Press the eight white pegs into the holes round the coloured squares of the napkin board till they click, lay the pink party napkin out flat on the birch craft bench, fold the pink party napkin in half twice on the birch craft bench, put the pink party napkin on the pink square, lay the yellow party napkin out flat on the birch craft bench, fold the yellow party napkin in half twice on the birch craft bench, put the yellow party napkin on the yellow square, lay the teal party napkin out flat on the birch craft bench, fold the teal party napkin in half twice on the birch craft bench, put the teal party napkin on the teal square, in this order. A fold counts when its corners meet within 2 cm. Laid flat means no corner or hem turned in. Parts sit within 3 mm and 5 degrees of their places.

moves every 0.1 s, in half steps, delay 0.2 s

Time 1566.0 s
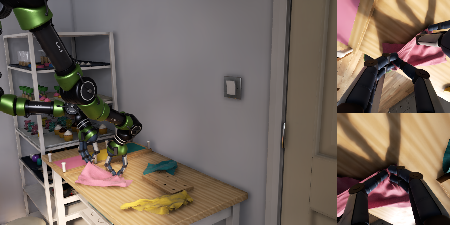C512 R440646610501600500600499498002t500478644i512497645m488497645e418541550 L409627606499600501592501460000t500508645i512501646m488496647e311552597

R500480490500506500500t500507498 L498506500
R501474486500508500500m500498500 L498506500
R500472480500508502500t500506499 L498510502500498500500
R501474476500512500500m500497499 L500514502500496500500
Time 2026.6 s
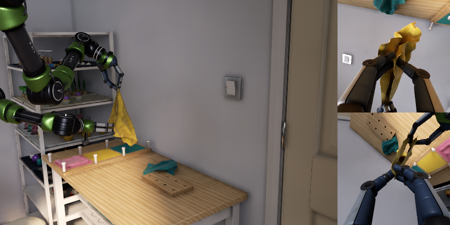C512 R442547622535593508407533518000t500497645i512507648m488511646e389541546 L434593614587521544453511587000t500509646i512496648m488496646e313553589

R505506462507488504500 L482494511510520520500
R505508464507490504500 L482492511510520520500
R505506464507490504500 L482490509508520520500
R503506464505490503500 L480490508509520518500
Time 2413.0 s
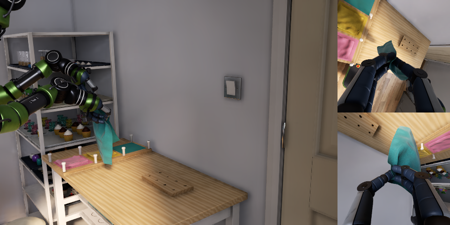C512 R432576584527570566404519519000t500494643i512505645m488505645e368550471 L416561617548587506578461451000t500504645i512496647m488497647e307556585

R505486493486486499500 L488504500487482502500
R504486493486488499500 L490504498487482502500
R504486491486488499500 L490504498487482502500
R504486491486490499500 L488504498487482502500
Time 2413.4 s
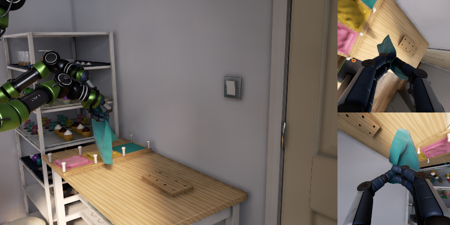C512 R433574583522574563403521509000t500494643i512505645m488505645e366551473 L414562617547588504582457463000t500504645i512496647m488497647e304556584

R504488491486490499500 L489504496487482502500
R504488491486490499500 L489504496488482500500
R504488491485490501500 L489504496488482500500
R504486491485490501500 L486504497488482500500
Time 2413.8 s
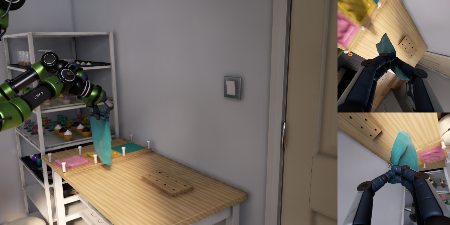C512 R433572582518579558402522501000t500494643i512505645m488505645e366552476 L413563617546589502586456475000t500504645i512496647m488497647e302555583

R504486493488488500500 L486504497487482502500
R505488493488488500500 L488504498487482502500
R505488493486488499500 L488504498487482502500
R505488493486490499500 L488506498487482502500
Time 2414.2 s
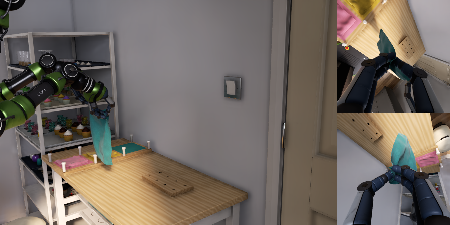C512 R434570580515584553403521493000t500494643i512505645m488505645e366553479 L411564616546589500588455487000t500504645i512496647m488497647e299555582

R505488493488490500500 L488506498487482502500
R505490493488492500500 L488504498489484502500
R503492495492494500500 L493502496492488500500
hold
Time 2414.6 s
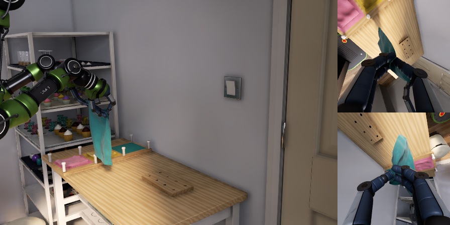C512 R435568579512588547403521485000t500494643i512505645m488505645e368554483 L409565616545589498589455500000t500504645i512496647m488497647e297554581

hold
hold
hold
R498498500
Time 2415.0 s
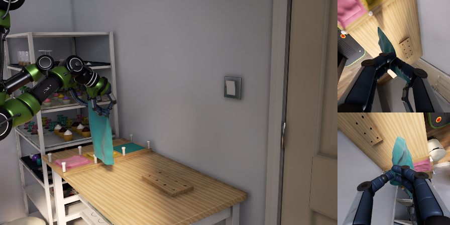C512 R436568578511589544404520482000t500494643i512505645m488505645e369554484 L409565616545589498589455506000t500504645i512496647m488497647e296554580

hold
hold
hold
hold
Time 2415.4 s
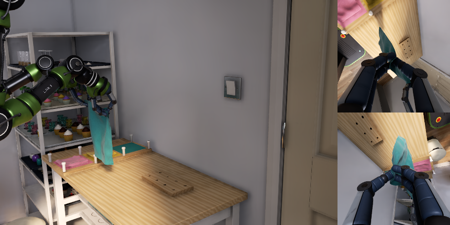C512 R436567578511589544404520482000t500494643i512505645m488505645e369554485 L409565616545589498589455506000t500504645i512496647m488497647e296554580

hold
hold
hold
hold
hold
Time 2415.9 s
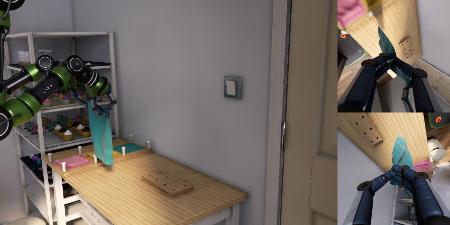C512 R436567578511589544404520482000t500494643i512505645m488505645e369554485 L409565616545589498589455506000t500504645i512496647m488497647e296554580

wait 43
R497500495 L496500497
R493502493 L493504495
R492504490 L489506492
R490504488 L487508491
R490504488 L487506491
R490504488500498500500 L489506494
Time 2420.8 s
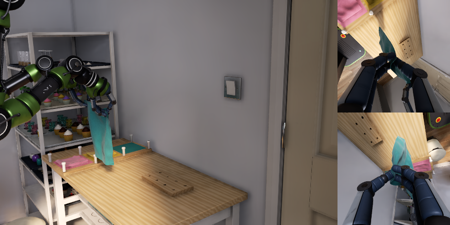C512 R435568578511589544404520482000t500494643i512505645m488505645e368554484 L408566615545589498589455506000t500504645i512496647m488497647e295554580

R492504490 L489508494502502500500
R492504490 L487508491
R492504490 L487508491
R492506488 L487508491
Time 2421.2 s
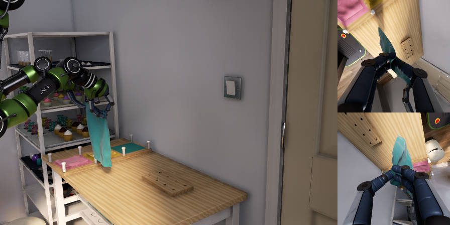C512 R434569576510589544404520481000t500494643i512505645m488505645e366553481 L406567614545589498589455506000t500504645i512496647m488497647e292553579

R492506488 L489508492
R492506488 L489508492
R490506488 L487508491500502500500
R490506490 L487508491
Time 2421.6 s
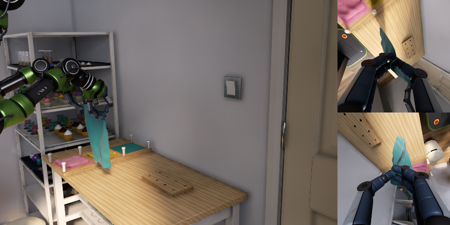C512 R433570574510589544404520481000t500494643i512505645m488505645e365552479 L404568613545589498589455505000t500504645i512496647m488497647e289552578

R492504490 L487506491
R492504490 L489506492
R492504488 L489508492
R492506490 L489508492
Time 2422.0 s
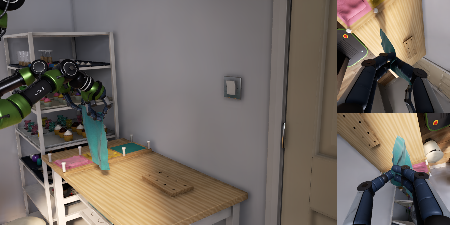C512 R432571573510589544404520481000t500494643i512505645m488505645e363552477 L403570611545589498589456504000t500504645i512496647m488497647e287552576

R492504490 L489508492
R490504490 L489508492500502500500
R490504490 L489508492
R490504490 L489508492
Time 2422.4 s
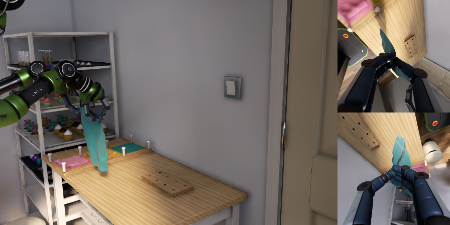C512 R430572571510589544404520481000t500494643i512505645m488505645e362551475 L401571610545589498589456504000t500504645i512496647m488497647e285551576

R492504490 L489506492
R492504488 L489506492
R492506488 L489508492
R492506488 L489508492
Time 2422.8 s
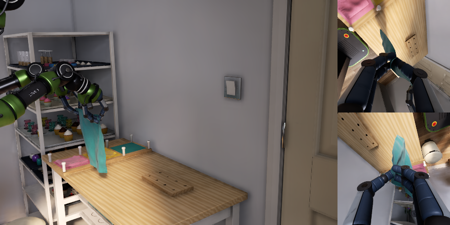C512 R429572569510589544404520481000t500494643i512505645m488505645e361550472 L399573609545589497590456503000t500504645i512496647m488497647e282550575

R492506488 L489508492500502500500
R492506488 L489508492
R492506488498498500500 L489508494
R492504490 L491506494
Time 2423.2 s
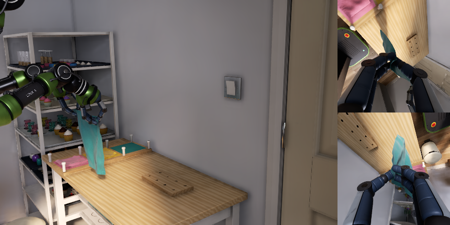C512 R428573568510589544404520481000t500494643i512505645m488505645e359549470 L398574608545589497590456503000t500504645i512496647m488497647e280549574

R495502495
hold
hold
hold
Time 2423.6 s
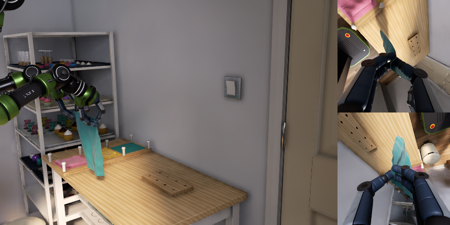C512 R427574566510590543404520480000t500494643i512505645m488505645e358548468 L396575606544590497590456502000t500504645i512496647m488497647e278548573

hold
hold
hold
R500500500 L500500500
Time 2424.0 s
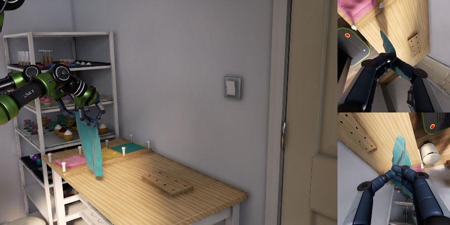C512 R427574566510590543404520480000t500494643i512505645m488505645e358548468 L396575606544590497590456502000t500504645i512496647m488497647e278548573

hold
hold
L500500500
hold
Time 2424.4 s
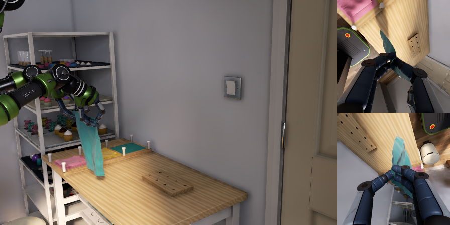C512 R427574566510590543404520480000t500494643i512505645m488505645e358548468 L396575607544590497590456502000t500504645i512496647m488497647e278548573

hold
hold
hold
hold
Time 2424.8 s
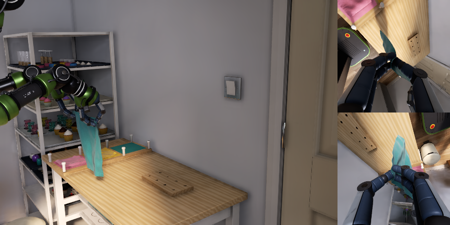C512 R427574566510590543404520480000t500494643i512505645m488505645e358548468 L396575607544590497590456502000t500504645i512496647m488497647e278548573

hold
hold
R498500498 L496500497
R493500495 L493500495
R489502492 L489502492
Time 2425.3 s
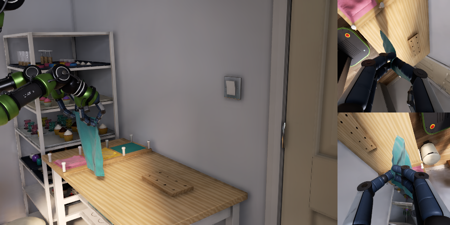C512 R427574566510590543404520480000t500494643i512505645m488505645e358548468 L396575607544590497590456502000t500504645i512496647m488497647e278548573

R487502491 L487502491
R487502491 L487502491
R487502491502502500500 L487502491
R487502491 L487502491502500498500
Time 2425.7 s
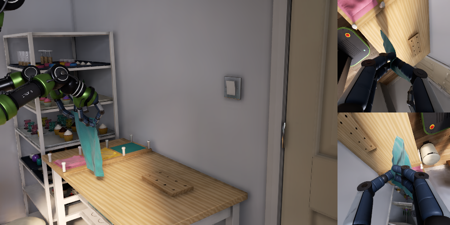C512 R425575565510590543404520480000t500494643i512505645m488505645e357547467 L395575606545589497590456502000t500504645i512496647m488497647e277547573

R489502492 L487502491
R489502492 L487502491
R487502491 L487502491
R487502491 L487502491
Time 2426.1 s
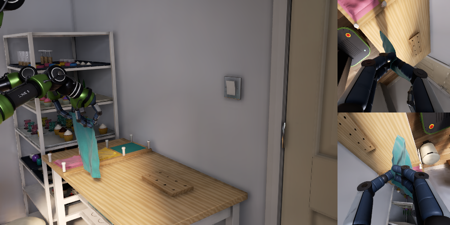C512 R424575564510589544404520481000t500494643i512505645m488505645e357546464 L393576604545589498589455502000t500504645i512496647m488497647e274546572

R487502491 L487502491
R490504490 L487502491
R489504492 L487502491
R489504492 L489502492
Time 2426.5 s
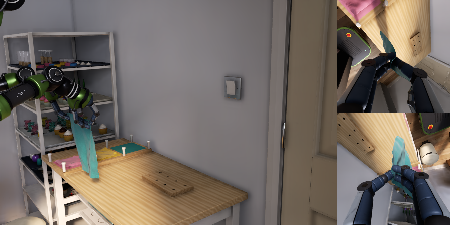C512 R422576562510589544404520481000t500494643i512505645m488505645e356544461 L391576603545589498589455502000t500504645i512496647m488497647e271544572

R487504491 L487502491
R488504489 L487502491
R488504489 L487502491
R487502491 L489502492
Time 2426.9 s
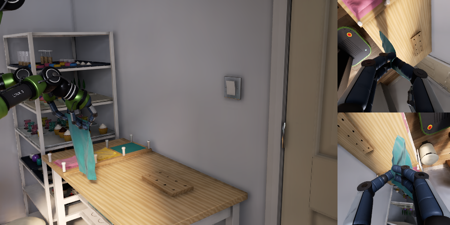C512 R420576561510589544404520481000t500494643i512505645m488505645e356543458 L389577601545589498589455502000t500504645i512496647m488497647e268543572

R487504491 L489502494
R487504491 L487502493
R489504492 L487502491
R489502492 L487502491
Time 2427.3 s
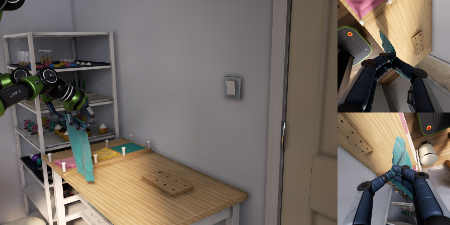C512 R418577559510589544404520481000t500494643i512505645m488505645e356541455 L387577600545589498589455502000t500504645i512496647m488497647e266542571

R489502492 L487504491
R488504489 L489504494
R488504489 L489504494
R487504491 L489502492
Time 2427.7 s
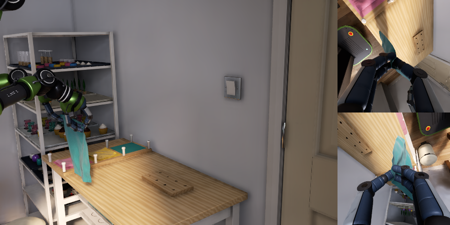C512 R416577558510589544404520481000t500494643i512505645m488505645e356539453 L385577599545589498589455502000t500504645i512496647m488497647e263540571

R489504492 L487502491
R489504492 L487504491
R489506492 L489506494
R491506492 L489506494
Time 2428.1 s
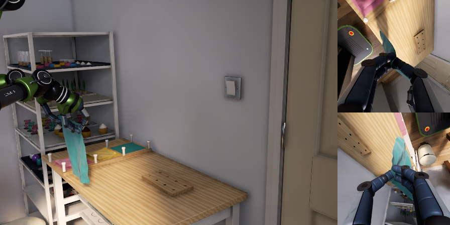C512 R414578556510589544404520481000t500494643i512505645m488505645e357538449 L383578597545589498589455502000t500504645i512496647m488497647e260538572

R491508492 L489506494
R491508494 L489506494
R489508494 L487506493
R491508494 L489508494
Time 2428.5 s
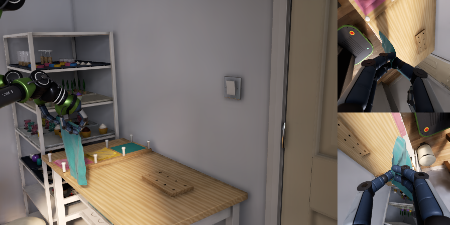C512 R412579555510589544404520481000t500494643i512505645m488505645e358536447 L381579596545589498589455502000t500504645i512496647m488497647e258537572

R491510494 L491510494
R493510495 L493512495
R493512495 L493512495
R493512495 L493512496
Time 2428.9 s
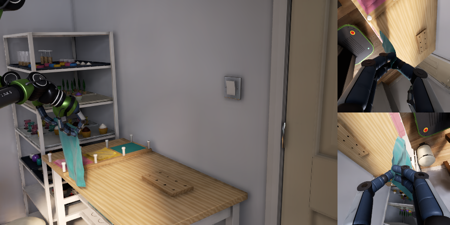C512 R411581553510589544404520481000t500494643i512505645m488505645e360535444 L379580595545589498589455502000t500504645i512496647m488497647e256535573

R493510495 L493512496
R493510496 L493512496
R493512496 L495512497
R495514497 L495512497
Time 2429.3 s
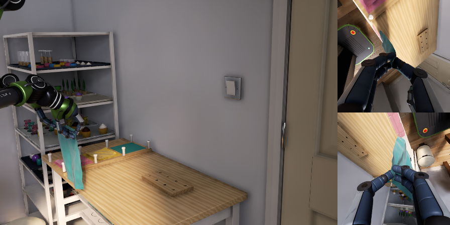C512 R409583552510589544404520481000t500494643i512505645m488505645e361534443 L378582594545589498589455502000t500504645i512496647m488497647e254534574

R495514495 L495514497
R495514497 L495514497
R495514497 L495514497
R495514497 L495514497
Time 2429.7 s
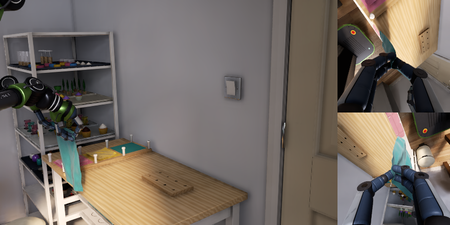C512 R408585552510589544404520481000t500494643i512505645m488505645e363533441 L377584593545589498589455502000t500504645i512496647m488497647e253533574

R496512497 L496514499
R496514497 L498514500
R498514498 L498514500
R498514498 L498514500
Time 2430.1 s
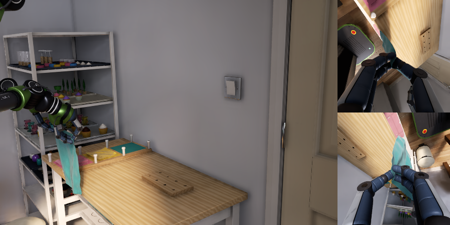C512 R407587551510589544404520481000t500494643i512505645m488505645e365533440 L376587593545589498589455502000t500504645i512496647m488497647e252533575

R498514498 L498514500
R498514500 L498514500
R498514500 L498514500
R498514500 L498514500
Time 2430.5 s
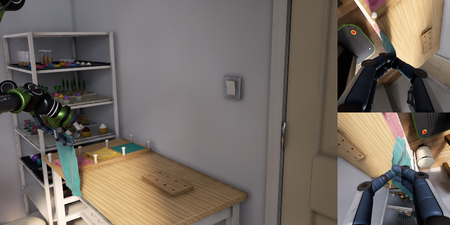C512 R407589551510589544404520481000t500494643i512505645m488505645e366532440 L376589593545589498589455502000t500504645i512496647m488497647e252533575

R500514500500500502500 L498514500
R500514502 L500514500
R500514502 L500514500
R500514500 L500516500
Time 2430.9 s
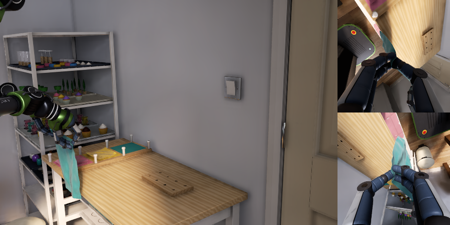C512 R407592551510589544404520481000t500494643i512505645m488505645e366533440 L376592593545589498589455502000t500504645i512496647m488497647e252533575

R500514500 L500516500500500502500
R500514500 L500514500
R500514500 L500514500
R502514500 L500514500
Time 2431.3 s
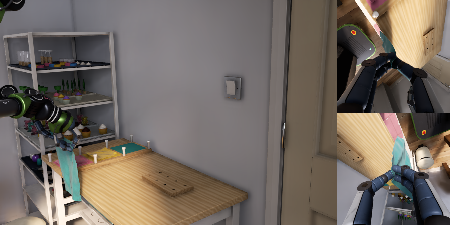C512 R406594551509589544404519481000t500494643i512505645m488505645e366533440 L376594592545589498589455502000t500504645i512496647m488497647e253533576

R502514500 L500514500
R500514500 L500514500498502500500
R500514500 L500514500
R500516500 L500514500
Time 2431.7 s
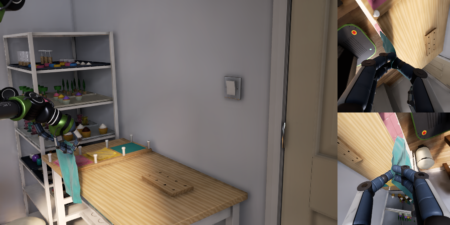C512 R407597551509589544404519481000t500494643i512505645m488505645e366533441 L376597592544590498590456502000t500504645i512496647m488497647e253534576

R500516500 L500514500
R500514500500500502500 L500514502
R500514502 L500514502
R500514500 L500514502500500502500
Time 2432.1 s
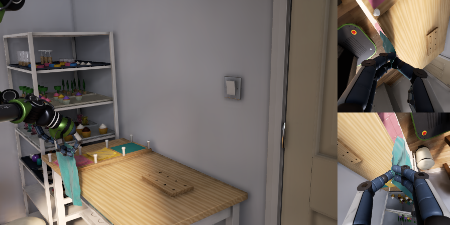C512 R407599551509589544404519481000t500494643i512505645m488505645e366534441 L375599592544590497590456501000t500504645i512496647m488497647e254534575

R500516500 L500514500
R502516500 L500514500
R502514500 L502516500
R500514500 L502516502
